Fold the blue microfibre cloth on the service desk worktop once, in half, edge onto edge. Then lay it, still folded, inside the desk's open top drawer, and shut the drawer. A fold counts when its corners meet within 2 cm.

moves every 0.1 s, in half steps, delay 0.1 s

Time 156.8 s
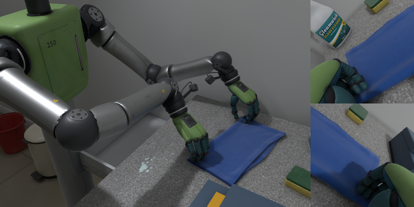C532 R522646422502600497566497425025t515526624i521566625m504567625r488568622l473570609e450586376 L570646464503600498428503569026t515474624i521433625m504433625r488432622l473430609e490630529

Ri500502500r499501500
Ri500502500
hold
Rr500500499
Rt500504501i500497501m500496501r500495500l500495500 Lt500496500i500504500m500505500r500505500l500505500
Ri500496500
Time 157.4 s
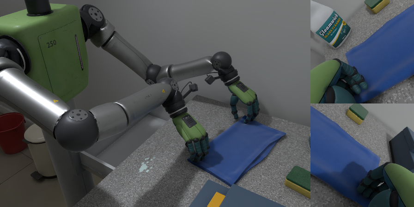C532 R522646422502600498566497425026t515526624i521567625m504567625r487568621l473570609e450586376 L570646464503600498428504569025t515474624i521433625m504433625r488432622l473430609e490630529

Rt500504500i500495500m500496500l500495500 Lt500496500i500504500r500505500l500505500
Rt500506500i500494500m500495500r500495500l500495500 Lt500496500i500504500m500504500r500505500l500505500
Rm500495500r500494500l500495500 Li500504500m500504500r500505500l500505500
Rt500505500i500495500r500494500l500495500 Lt500496500i500504500m500504500r500506500l500505500
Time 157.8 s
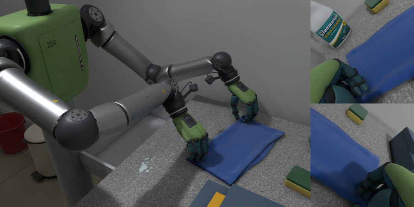C532 R522646422502600498566497425014t515532625i521561626m504562625r487562622l472563609e450586376 L570646464503600498428504569015t515469624i521438625m504439625r488439622l472437609e490630529

Rt500505500i500494500m500495500r500494500l500495500 L500510502t500496500i500504500m500504500r500506500l500505500
Rt500506500i500494500m500495500r500494500l500495500 Lt500496500i500504500m500504501r500506500l500505500
Rt500506499i500496499m500495500r501494500l500495500 Lt499496500i500505500m500504501r500506500l500505500
Rt500508499i500498499m500494500r501494499l500494500 Lt499495500i500505500m500504500r500506499l500505500
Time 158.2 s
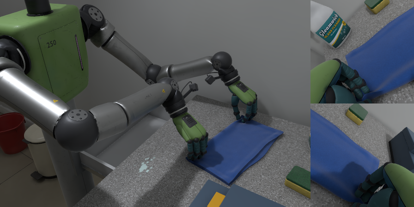C532 R522646421502600498566497425008t515535626i521558627m504557626r487554622l472556609e450586376 L570646464503600498428504569007t516465625i521442625m504443625r488446622l472444609e490630529

Rt500504499m500494500r500494499l500494500 L498512502t500495500i500505500m500505500r500506499l500505500
R498508502t500510497i500493498m500498498r500498500l500498500 Lt500494500i500505500m500505500l500505500
Rt501519494i500488497m500496497r500498500l501499500 Lt500493499i500506499m500505500
Rt502527490i499485495m500494496 L498512502t500492498i500504499m500502499
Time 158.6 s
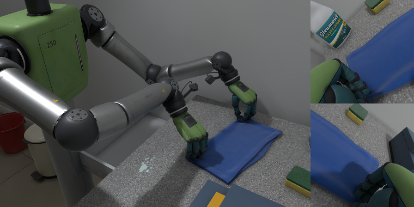C532 R522646422502600498566497425006t516535626i521557626m504556626r487549622l472551609e450586376 L570645464503600498428504569002t515464626i521446626m504447626r488453621l472450609e490630529

R498508500500500502500t501525490i499486495 Lt501483494i499509497m500504498
L498510502t502475491i499513495m500506497
Rm501495498 Lt502473489i499514494m501507497
Li499514494m501507497
hold
R498510500
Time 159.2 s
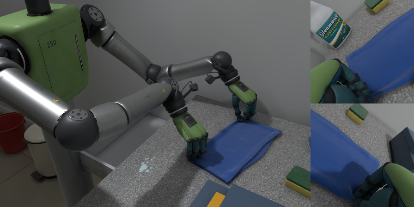C532 R522646422502600498566497425000t516541625i521555626m504554625r488548622l473551610e450586376 L570645464503600498428503569000t515462625i521446626m504448625r488453621l472451609e490630529

hold
R496498502 L496500504500502504500
R495480509502500504500 L493482507503502508500
R489464515l500499500 L487466513505500510500
R484456524502500502500 L480456518507498511500
R479460532 L474458525509496513500
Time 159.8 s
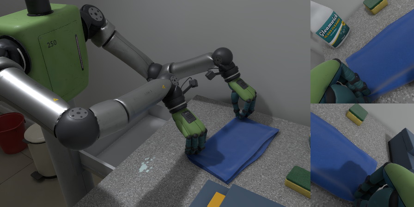C532 R521642424500600499566499425000t516541624i521555626m504554625r488548622l473551610e450585376 L568642465498600500428499570000t515462625i521446626m504448625r488453621l472451609e492628529

R474468539500500502500 L471468531513494515500
R477482532e509488511 L474480527513494513500
R489492515 L487492511507498507500
hold
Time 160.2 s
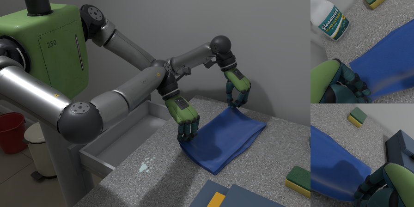C532 R516635431500600499566500425000t516542624i521555626m504554625r488548622l473550610e452582378 L562635471489599508426486566000t515462625i521446626m504448625r488453621l472451609e494625531

hold
hold
R476496506500496500500 L469498511495504490500
R451494513502490502500 L438494524488506481500
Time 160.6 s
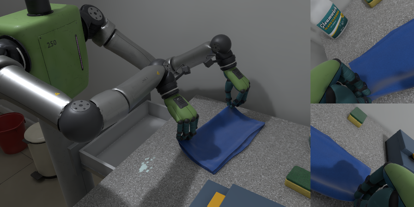C532 R515635431499600499566500425000t516542624i521555626m504554625r488548622l473550610e452582378 L561635471488599509426485566000t515462625i521447626m504448625r488453621l472451609e494625531

R439492514502490502500 L421492532486506477500
R437492514502490500500e486496479 L417492532486506477500
R437492516502490500500e490474481 L417492532486506477500
R433490516502490502500e494464482 L413492532484506477500
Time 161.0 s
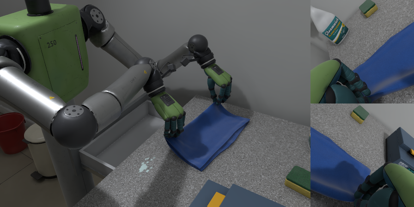C532 R504633434499600501571501430000t516542624i521556626m504554625r488548622l473550610e449582373 L547633477504600499428503570000t515462625i521446626m504448626r488453621l472451609e481635544

R437492516502490502500e497460488 L417492532484506479500
R435492516502490502500e497462490 L414494530484506479500
R437494516500492502500e499458494 L417496532487506485500e398524550
R439500514500492502500e502468498 L421502532489504493500
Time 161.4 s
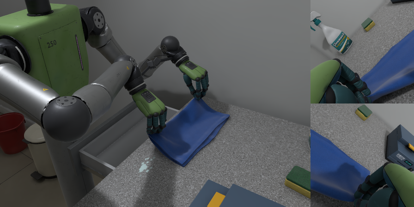C532 R489631437499600502577502436000t516542624i521556626m504554625r488548622l473550610e448574370 L529631484521597487434524571000t515461625i521446626m504448626r488453621l472451609e461643557

R443516517502492500500e502494502 L431516531495502507500
R449532517502492500500 L442530528500500520500
R460544518500492502500 L456544524505496530500
R466552519500494502500 L464552522507492533500
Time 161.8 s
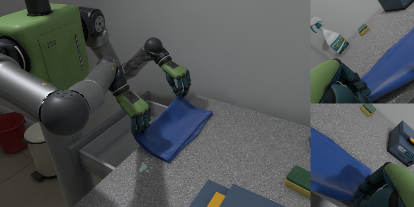C532 R477634441499600503580503440000t516542624i521556626m504554625r488548622l473550610e448572370 L513634490518597482434526571000t515461625i521446626m504448626r488453621l472451609e444645565

R468556519 L470556521511490531500
R470558521500498500500 L470558521511488527500
R464564526502498502500e511546527 L464562526512486517500
R457566530502498504500e511548531 L457566530513486509500
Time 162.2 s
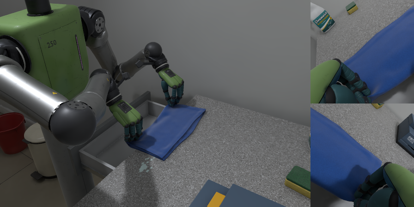C532 R469646445498600503582503443000t516542624i521556626m504554625r488548622l473550610e450581374 L505646495497599489425505566000t515461625i521446626m504448626r488453621l472451609e439645567

R453564533503500508500e507554533 L451564533511488505500
R451562535503502512500e503558534 L451562533510490503500
R451562535505502514500e491568527 L451560535511492505500
R453562533507500513500e484568522 L453560535511494507500
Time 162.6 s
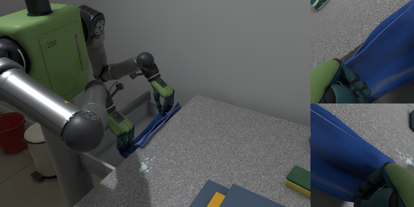C532 R459660452493600505582509443000t516542624i521556626m504554625r488548622l473550610e452592381 L495660502493600496419496559000t515461625i521446626m504448626r488453621l472451609e421643571

R455562530507500513500e484558520 L455562532511494509500
R456560528507500515500e486548519 L457562532511494509500
R462554526507498515500e487538513 L462554528513494507500
R468544519507498513500e489528509 L470544523513494507500
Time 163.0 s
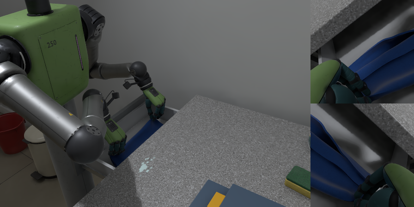C532 R449673459482598510580521444000t516542624i521555626m504554625r488548622l473550610e448605385 L485673510487599504417487555000t515461625i521446626m504448626r488453621l472451609e407639574

R485524509505498508500e492514503 L485522511
L494508505
R500500500
hold
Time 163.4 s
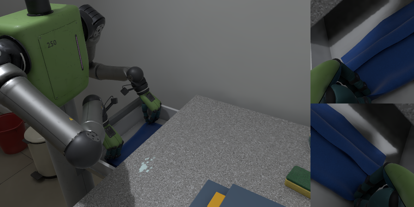C532 R444679462476596513579528446000t516542624i521555626m504554625r488548622l473550610e447609386 L481679513483598509416481551000t515461625i521446626m504448626r488453621l472451609e403637574

hold
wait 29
R513478491497500494500 L515478489496500500500
R530454481495498486500 L530454477492502499500
R540440474496498482500 L540440472492504499500
